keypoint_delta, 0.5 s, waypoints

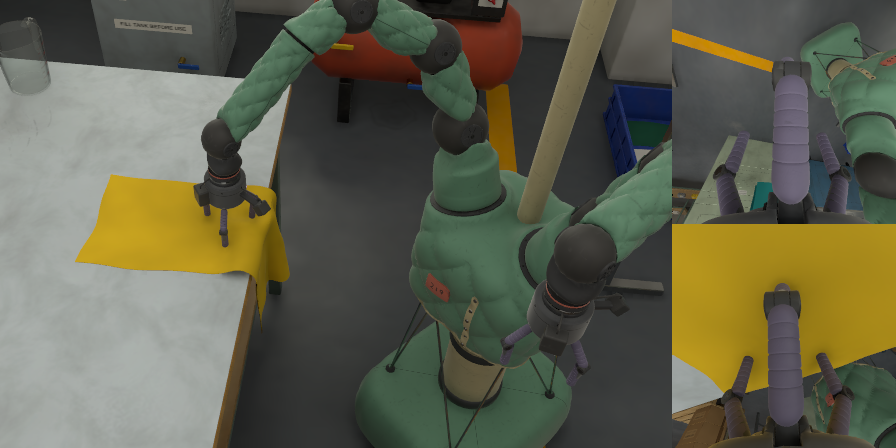R -181 1206 1100, -1 100 0, 3 0 100, 100. L 350 981 640, 0 100 0, -64 0 77, 102. Camera 2027, 3 73 68, 100 -4 0

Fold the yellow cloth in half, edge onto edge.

R433504507502499504502499495 L500500500
